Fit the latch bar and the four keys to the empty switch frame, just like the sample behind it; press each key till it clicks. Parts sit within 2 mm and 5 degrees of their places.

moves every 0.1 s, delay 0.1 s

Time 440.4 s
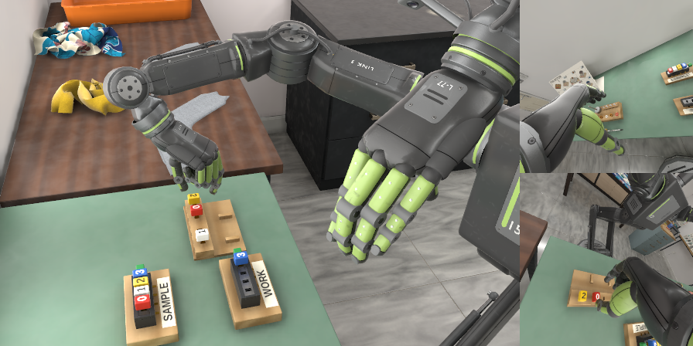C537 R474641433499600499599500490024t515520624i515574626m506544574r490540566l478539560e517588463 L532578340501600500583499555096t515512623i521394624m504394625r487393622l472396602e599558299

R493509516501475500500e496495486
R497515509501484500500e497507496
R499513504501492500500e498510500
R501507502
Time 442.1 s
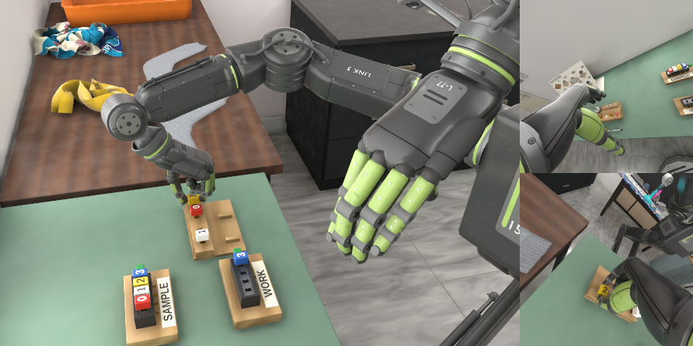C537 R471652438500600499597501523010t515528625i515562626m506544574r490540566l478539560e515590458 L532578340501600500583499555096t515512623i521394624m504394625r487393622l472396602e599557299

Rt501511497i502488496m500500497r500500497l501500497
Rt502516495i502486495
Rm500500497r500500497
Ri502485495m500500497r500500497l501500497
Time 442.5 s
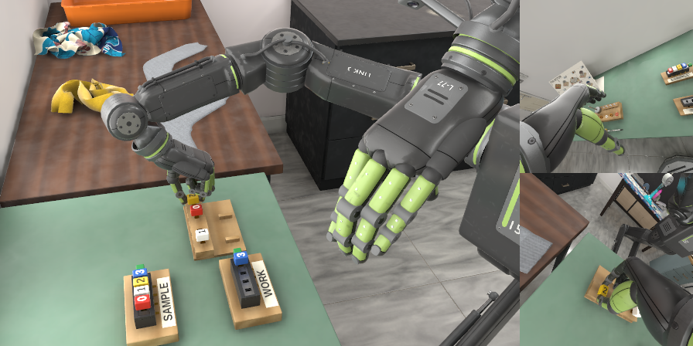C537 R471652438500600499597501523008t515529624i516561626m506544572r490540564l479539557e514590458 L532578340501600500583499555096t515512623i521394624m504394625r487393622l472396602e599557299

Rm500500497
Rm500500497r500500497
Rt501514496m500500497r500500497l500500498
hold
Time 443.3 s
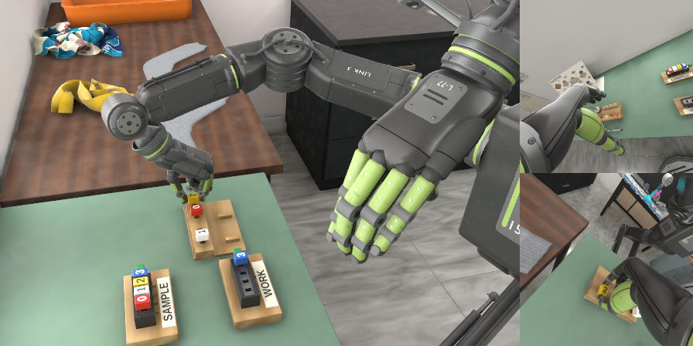C537 R471652438500600499597501523008t515529624i516561626m506544566r491540558l479540553e515590458 L532578340501600500583499555096t515512623i521394624m504394625r487393622l472396602e599557299

R502469499500513500500e503475492
R503465496500524500500m500501499r500502499l500501499e506477496
R506468492500533500500e506486505
R509478485500538500500e508499519
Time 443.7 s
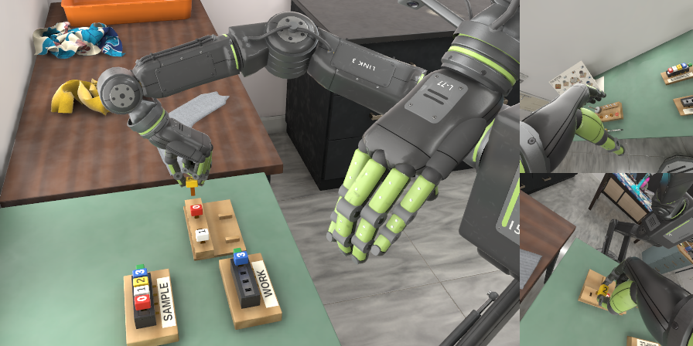C537 R471640438499600499600501503008t515529624i516561626m506545563r490541557l478541552e516582457 L532578340501600500583499555096t515512623i521394624m504394625r487393622l472396602e599557299

R512489479500539500500e510511531
R513495477500540499500e512521537
R513498477500540499500e515525538
R513499477499541500500e518524538
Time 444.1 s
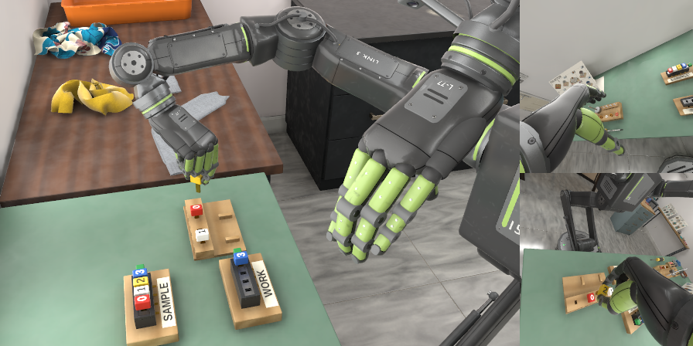C537 R475634430500600500586500448009t515530624i516561626m506545563r490543556l478541551e520585468 L532578340501600500583499555096t515512623i521394624m504394625r487393622l472396602e599557299

R513498477499541501500
R513497478499541501500
R513498478499541501500
R512499479499541500500
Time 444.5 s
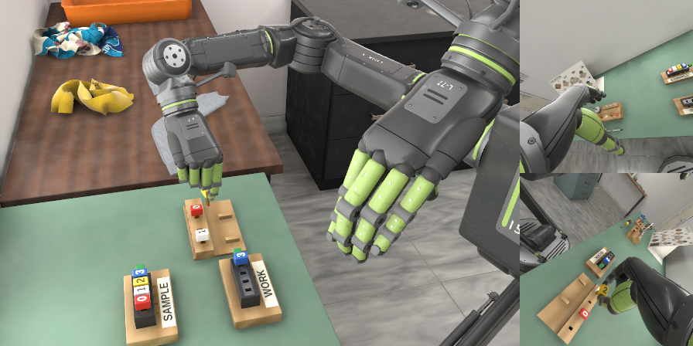C537 R480634422500600500548500412009t515530624i516561626m506545563r490543556l478541551e528593482 L532578340501600500583499555096t515512623i521394624m504394625r487393622l472396602e599557299

R512499479499540500500
R513499478500540501500
R513498477500541501500
R513498477499540500500
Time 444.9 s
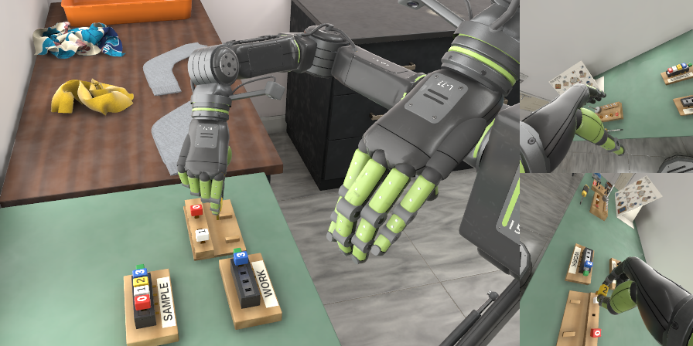C537 R485634412500600501482501402009t515530624i516561626m506545563r490543556l478541551e536600491 L532578340501600500583499555096t515512623i521394624m504394625r487393622l472396602e599557299

R512499477499539500500
R513499476500538500500
R514498475500538500500
R514501473499537500500
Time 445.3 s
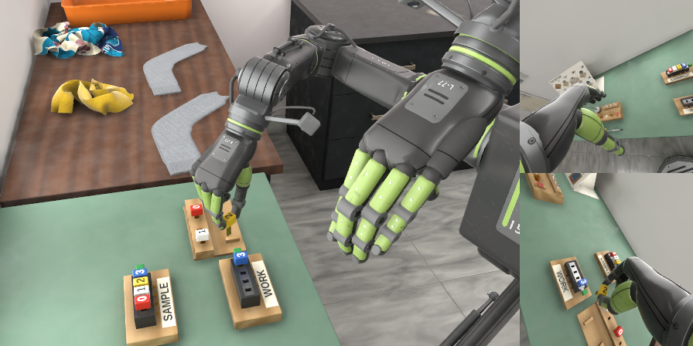C537 R491634403500600501431500428009t515530624i516561626m506545563r490543556l478541551e534598489 L533578340501600500583499555096t515512623i521394624m504394625r487393622l472396602e599557299

R514505473499535500500e477468467
R511512480499527500500
R506516489500518501500
R503515496500509500500
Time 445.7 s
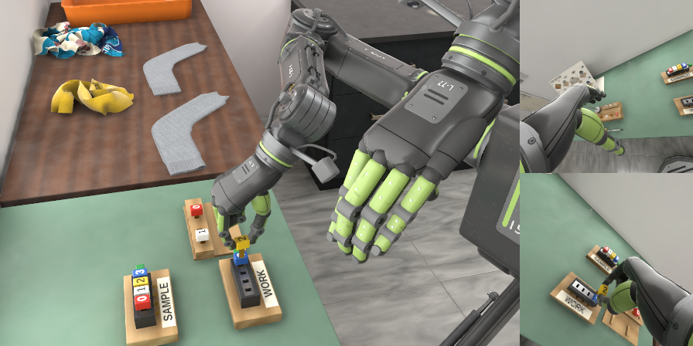C537 R497637392499600500405499468009t515530624i516561626m506545563r490543556l478541551e525587477 L533578340501600500583499555096t515512623i521394624m504394625r487393622l472396602e599557299

R502508499
hold
Rt502514496
hold
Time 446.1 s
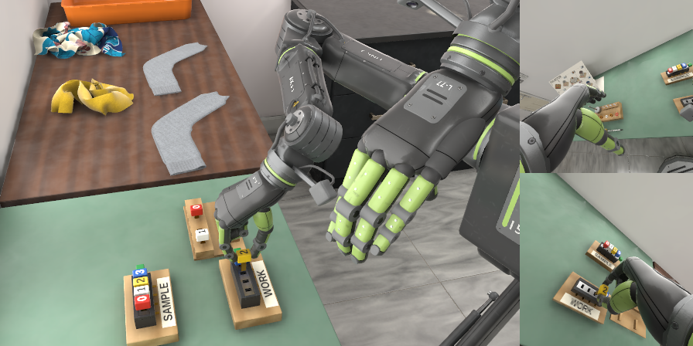C537 R497642391499600500403499476009t515530624i516561626m506545563r490543556l478541551e523587474 L532578341501600500583499555096t515512623i521394624m504394625r487393622l472396602e599557299

R501499499
hold
hold
R501501500501501500500
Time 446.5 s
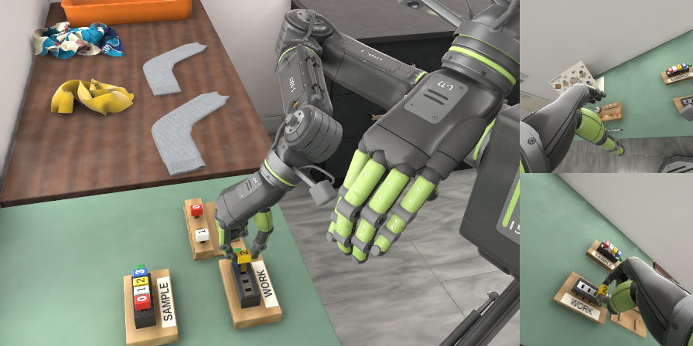C537 R497642391500600500403499476009t516529624i516561626m506545563r490543556l478541551e523587473 L532578340501600500583499555096t515512623i521394624m504394625r487393622l472396602e599557299

R500503500501502499500
R500504500
R501504500
R502504500
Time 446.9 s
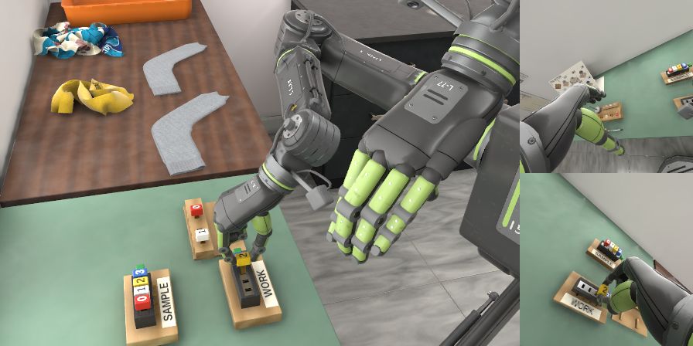C537 R497643391501600501403501478009t516529624i516561626m506545563r490543556l478541551e523587473 L532578340501600500583499555096t515512623i521394624m504394625r487393622l472396602e599557299

R502504500
hold
hold
hold
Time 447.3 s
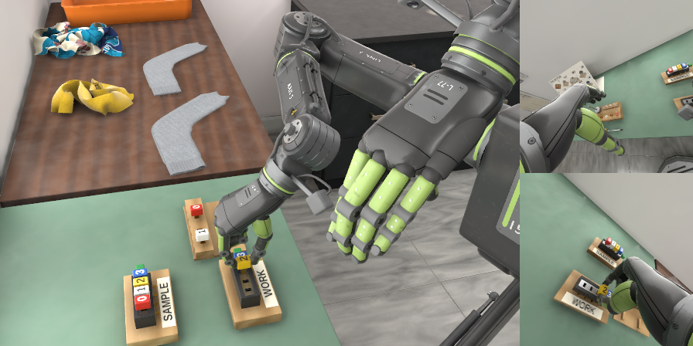C537 R497645391501600501403501478009t516529624i516561626m506545563r490543556l478541551e522587472 L532578340501600500583499555096t515512623i521394624m504394625r487393622l472396602e599557299

R501502499
R501505500
R501506500
R501506500
R502505500
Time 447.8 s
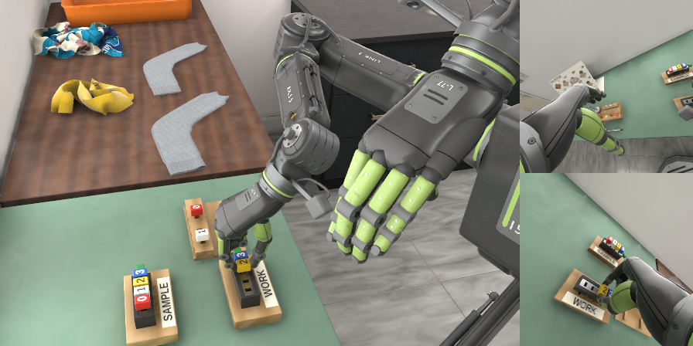C537 R497647391501600500403501478009t516529624i516561626m506545563r490543556l478541551e522588472 L532578340501600500583499555096t515512623i521394624m504394625r487393622l472396602e599557299

R502506500
R501506500
hold
hold
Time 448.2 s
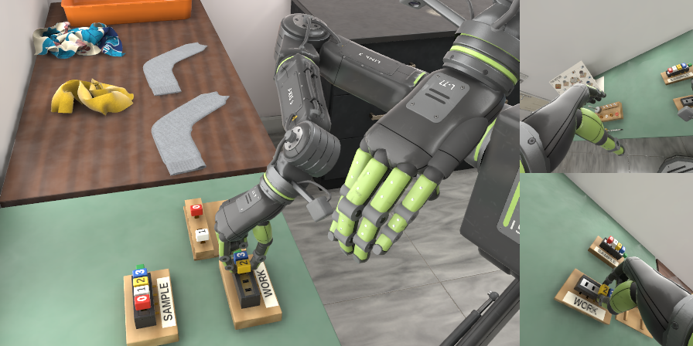C537 R497648391500600500403500477009t515529624i516561626m506545563r490543556l478541551e522588472 L533578340501600500583499555096t515512623i521394624m504394625r487393622l472396602e599557299

R501502500t501507499i501492498
R501499500t500501500i500500501
R501498500t500498500i500502500
R501496500t500496500i500504500
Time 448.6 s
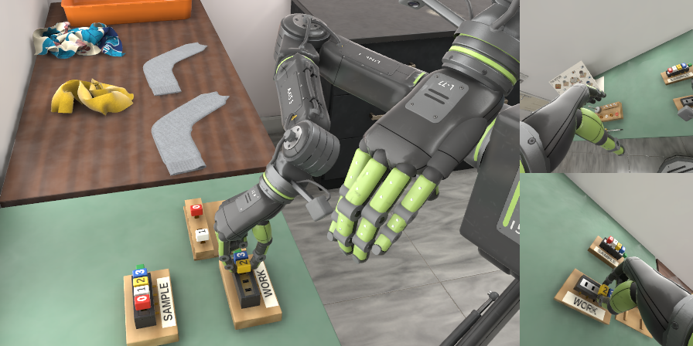C537 R497647391500600500403500477010t515528624i515562626m506545563r490543556l478541551e522588472 L533578340501600500583499555096t515512623i521394624m504394625r487393622l472396602e599557299

R501491500t500490500i500512499m500500502r500499502l500499501
R499485502t500490500m500497504r500497503l501497503
R492482512t500496500i500507499m500499505r500498506l500498505
R482482524m500500506r500499504l500499503
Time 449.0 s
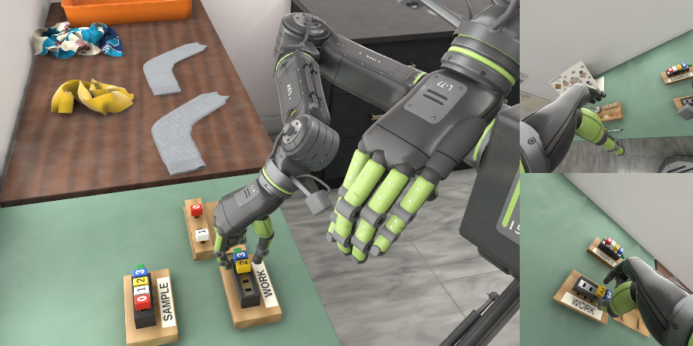C537 R497645391501600501403501477020t515522624i515569626m506545564r490542557l478541552e523588473 L532578340501600500583499555096t515512623i521394624m504394625r487393622l472396602e599557299

R474489534m500500506r500500503l500500502e519514530
R471496539m500500506r500500502l501500502
R472502538r500500502
R475507533r500500502
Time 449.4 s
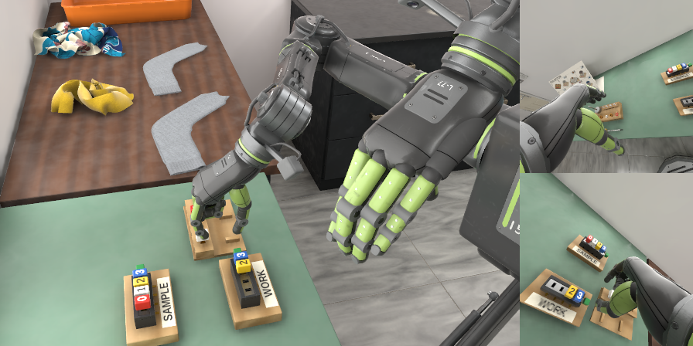C537 R488640403501600500403501477023t515520624i516573625m506544571r490540562l478539556e530594484 L532578340501600500583499555096t515512623i521394624m504394625r487393622l472396602e599557299

R484513520r500500502l500500502
R494517509r500500502
R499513502r500500502
R501506499l500500501
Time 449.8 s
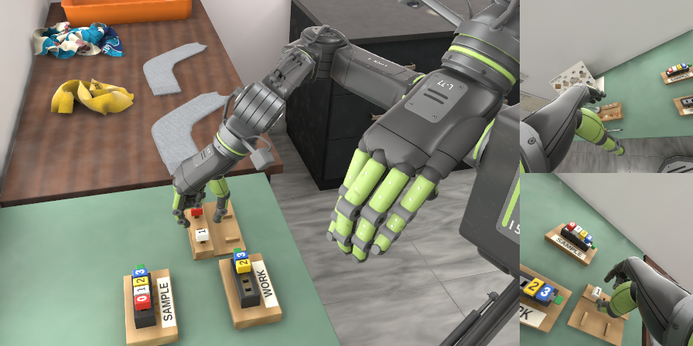C537 R479645415501600501403501477024t515520624i516574625m506544574r490540565l479539559e534600489 L532578340501600500583499555096t515512623i521394624m504394625r487393622l472396602e599557299

hold
hold
hold
R501503499500500501500t500505500i500497500
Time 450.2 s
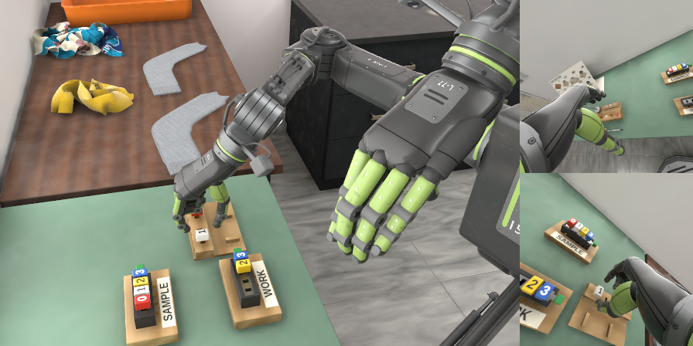C537 R479647415501600501403501477024t515520624i516574625m506544574r490540566l478539559e534600489 L533578340501600500583499555096t515512623i521394624m504394625r487393622l472396602e599557299

R501508499
R502510500i500497500
R502508500t500504500i500497500
R501505500i500497500
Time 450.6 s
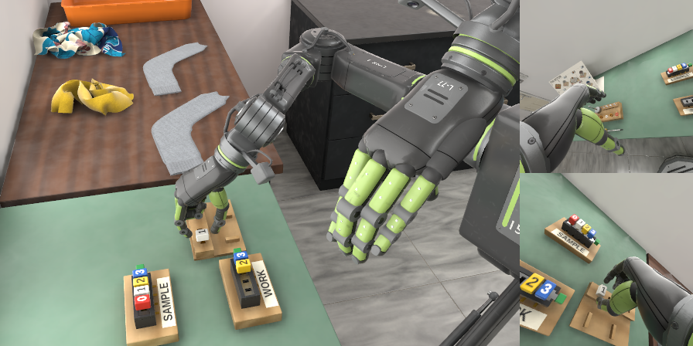C537 R479651415500600501403500477017t515525624i516571625m506544574r490540566l478539559e534601489 L532578340501600500583499555096t515512623i521394624m504394625r487393622l472396602e599557299

R501502499t500504500
Rt499504500i499497500
Ri499497500
Rt500504500i500497500
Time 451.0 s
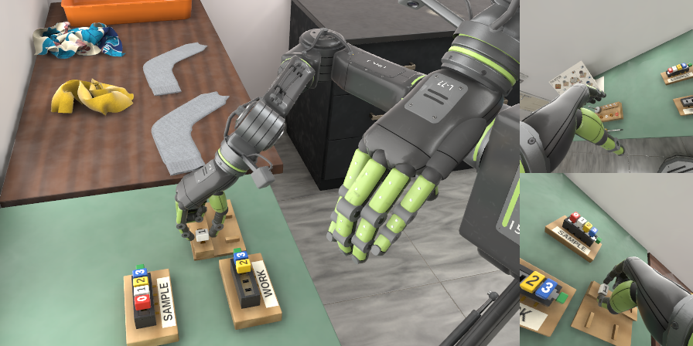C537 R479652414500600501403500477011t515529624i515567625m506544574r490540566l478539559e534601489 L532578340501600500583499555096t515512623i521394624m504394625r487393622l472396602e599557299

Rt500504500i500496500
Rt500504500i500496500
Rt500502499i500497499
Rt501508497i501492497m500500498r500500498l501501498
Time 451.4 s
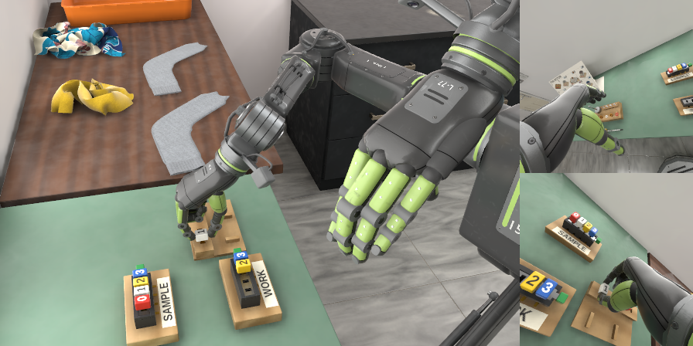C537 R479652414500600501403500477008t515531625i515566626m506544574r490540566l478539559e534601489 L533578340501600500583499555096t515512623i521394624m504394625r487393622l472396602e599557299

Rt501513495i502487496m500500497r500500497
Rm500500497l501501497
Rt501513496m500500497r500500497
R501497500m500500497r500500497l500500498
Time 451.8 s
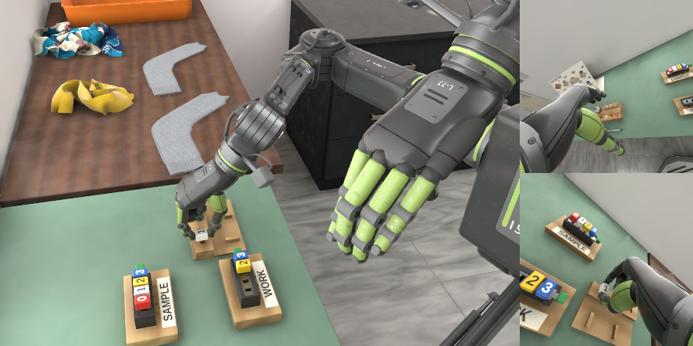C537 R479652414500600501403500477007t515533624i515564625m506544571r490540564l479540557e534601489 L532578340501600500583499555096t515512623i521394624m504394625r487393622l472396602e599557299

R501493500m500500497r500500497l500500498
R501486499
R501475499m500500497r500500497l500501498
R503465497
